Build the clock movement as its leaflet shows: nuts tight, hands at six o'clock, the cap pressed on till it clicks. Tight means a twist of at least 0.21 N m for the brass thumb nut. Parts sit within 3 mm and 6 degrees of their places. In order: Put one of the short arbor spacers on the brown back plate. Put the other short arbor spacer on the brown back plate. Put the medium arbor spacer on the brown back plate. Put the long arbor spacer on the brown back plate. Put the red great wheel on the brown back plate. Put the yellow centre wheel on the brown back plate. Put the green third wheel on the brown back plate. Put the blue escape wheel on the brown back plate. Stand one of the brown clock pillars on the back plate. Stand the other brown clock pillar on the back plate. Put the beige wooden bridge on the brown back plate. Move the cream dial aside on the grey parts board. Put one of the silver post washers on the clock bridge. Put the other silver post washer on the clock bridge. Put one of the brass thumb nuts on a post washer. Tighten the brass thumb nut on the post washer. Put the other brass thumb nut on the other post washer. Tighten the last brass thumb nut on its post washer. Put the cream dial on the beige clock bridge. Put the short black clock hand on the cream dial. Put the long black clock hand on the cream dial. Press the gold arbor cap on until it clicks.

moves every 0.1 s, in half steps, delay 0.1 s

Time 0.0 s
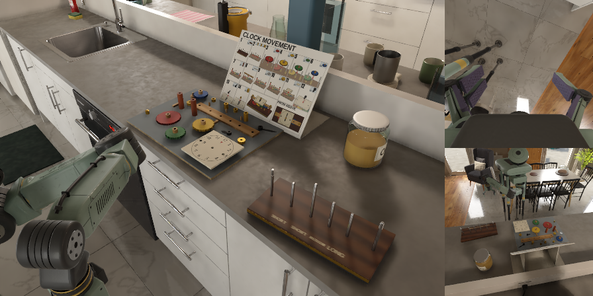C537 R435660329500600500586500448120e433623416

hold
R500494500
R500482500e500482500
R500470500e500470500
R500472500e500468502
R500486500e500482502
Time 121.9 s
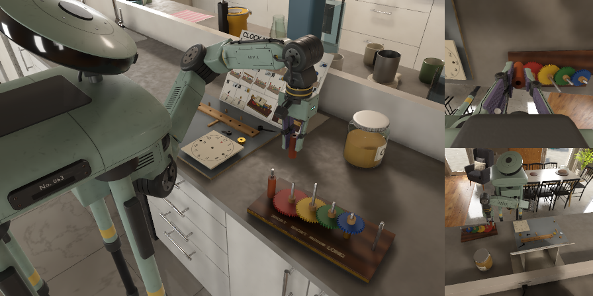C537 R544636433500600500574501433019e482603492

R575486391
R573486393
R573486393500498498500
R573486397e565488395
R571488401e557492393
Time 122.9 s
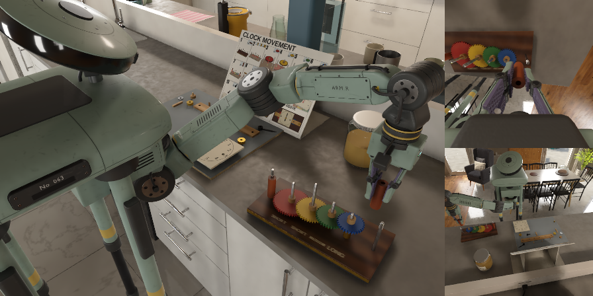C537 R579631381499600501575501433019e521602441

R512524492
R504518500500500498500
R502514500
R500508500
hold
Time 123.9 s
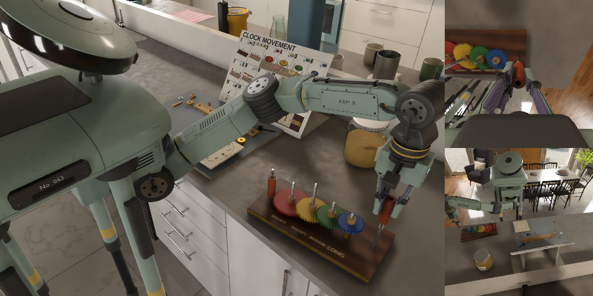C537 R581637377500600500575500434019e523605439

R500502500
R500506502
R500508502
R500510500
R500510498
R500512498
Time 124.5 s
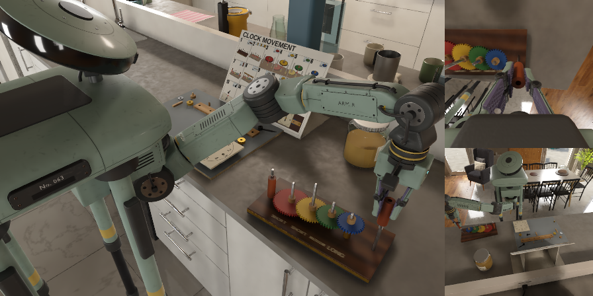C537 R581639377500600500575500434019e523605440

hold
hold
hold
R500514502
R502530502
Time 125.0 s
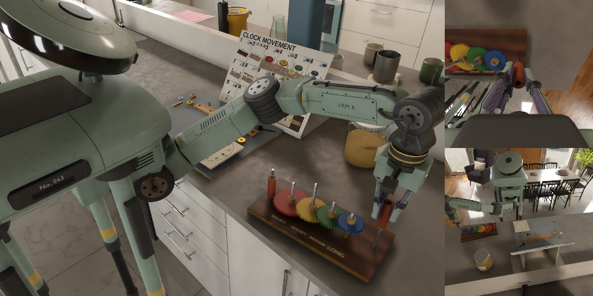C537 R581640377500600500575500434019e523606441

R500550500e504514516
R498562498
R498566500
R500562500500500500500
R500552500
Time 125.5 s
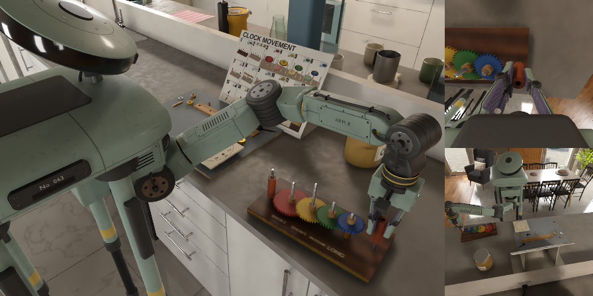C537 R581655377500600500575500434019e525611445

R502538500
R502524500
R502514500500500500514
R502506498500500500513
hold
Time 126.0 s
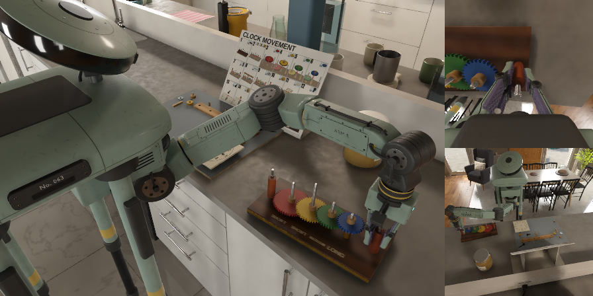C537 R582662377500600501575500434021e526615447

hold
hold
hold
R498480502e494484498
R498456502500500500524e490474494
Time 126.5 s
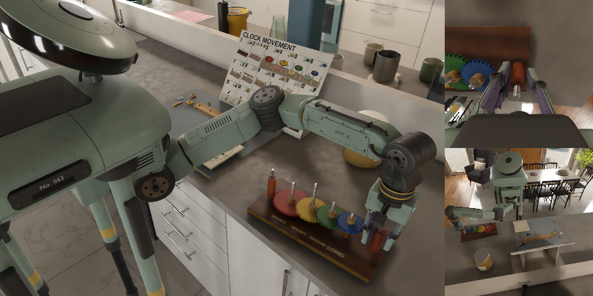C537 R582662377500600501575500434032e527616447

R500430502e490468484
R500418506500502500500e488468484
R490426526500510500500e482470506
R476442552500520500500e476474538
R455466582500528500500e463484580
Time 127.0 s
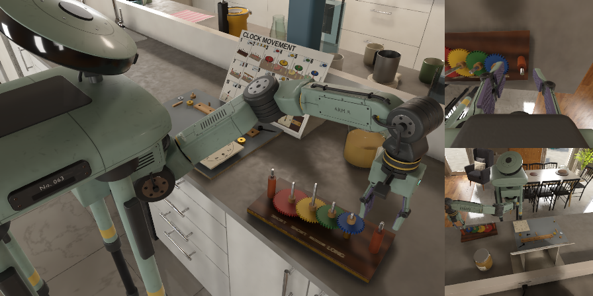C537 R580644381500600500572500430057e523608445

R439482603500532500500e451494608
R435498615500534500500e443506615
R437508617502534502500e439516611
R433516613502534504500e435524605
R429518611500534502500e429532601
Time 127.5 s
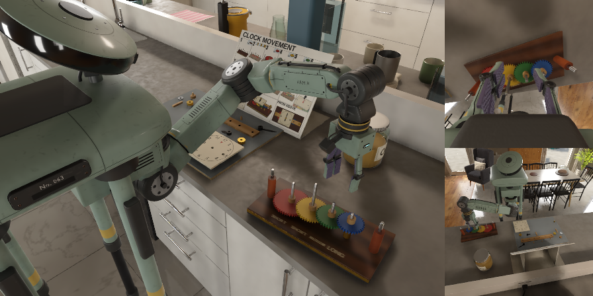C537 R565642409502600500548500412056e510607472

R429518611500534502500e425538593
R435516613502534502500e423540583
R439516613502534504500e409522573
R441516611500534504500e399512563
R437514613500534502500e386504555
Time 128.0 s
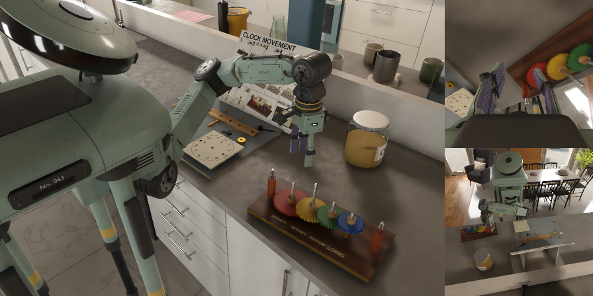C537 R547646438501600500519500402056e488615496

R433514615502534502500e376502547
R431512617502536502500e376506537
R433512615500536502500e378504525
R437512615500534502500e378494511
R435510615502534502500e386498503
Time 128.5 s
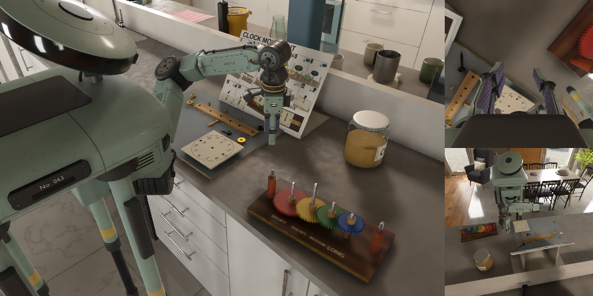C537 R529649469501600499486500401056e456617507

R433508613502534500500e394502497
R433510611500534500500e400500489
R433510613502534502500e412506487
R435512611502534502500e426506485
R439516615502534500500e434508485
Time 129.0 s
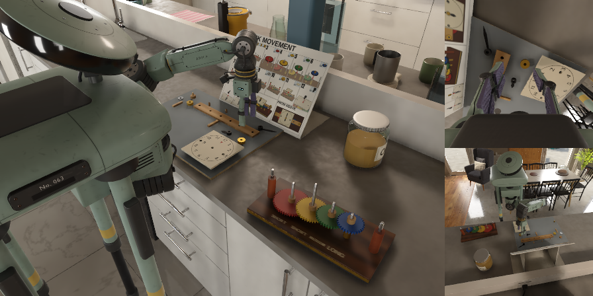C537 R511652499501600500456500410056e427618506

R441520613502534500500e444504483
R447524604502532500500e458502486
R453530592502528502500e470514494
R467540566502522502500e484528504
R482546542502518500500e488532506
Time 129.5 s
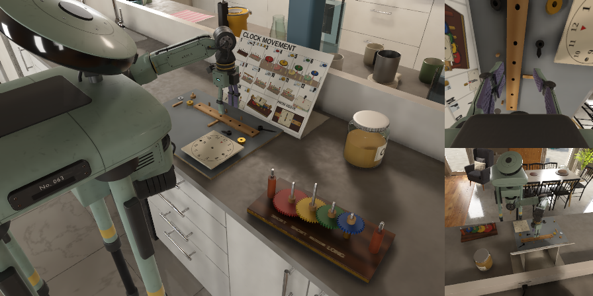C537 R497659527500600500433500426056e414621503

R494536518
R500524504
R504512500
hold
hold
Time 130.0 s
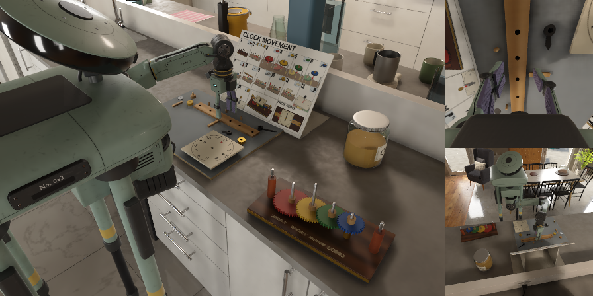C537 R496666530500600500428500430056e412626504

R502500500
hold
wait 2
R504510498
R506522498500502500500
R506530500
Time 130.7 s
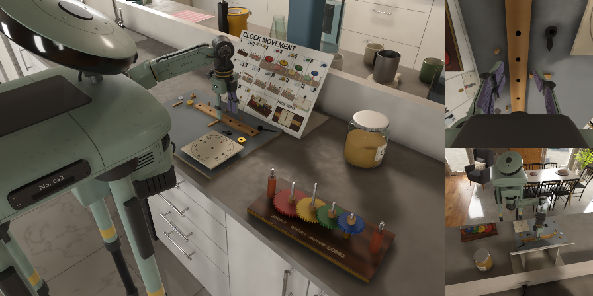C537 R496667530500600500428500430056e412627504

R504528500
R502520500
R502512502
R502506502
hold
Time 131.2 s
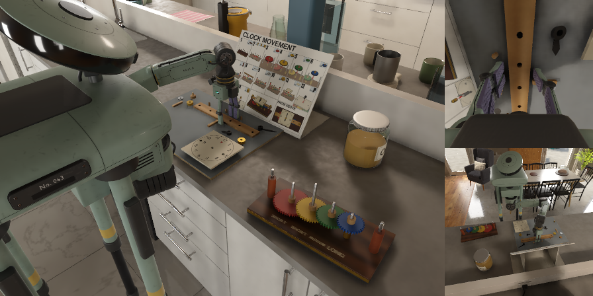C537 R497673530500600500428500431056e412630505

hold
R500500500500500500473
hold
hold
hold
hold
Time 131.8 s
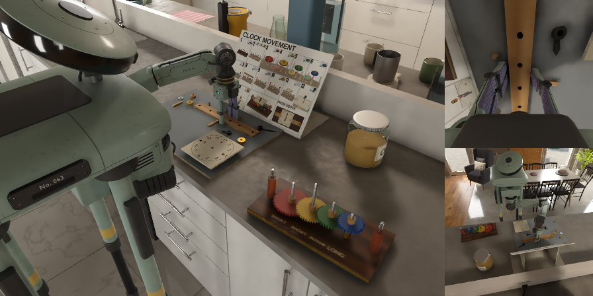C537 R497673530500600500428500431043e412630505

hold
hold
hold
hold
hold
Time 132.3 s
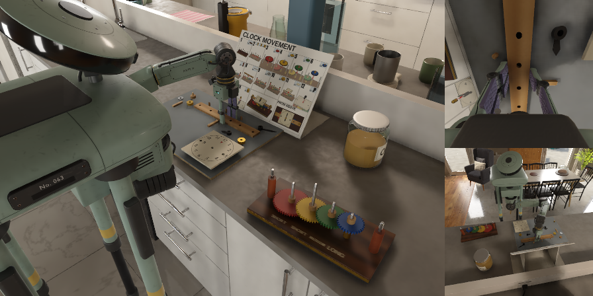C537 R497673530500600500428500431039e412630505

R500482500e500484496
R504460494e508472496
R516440470e516464496
R531434442500498500500e522458496
R537444416e528458496
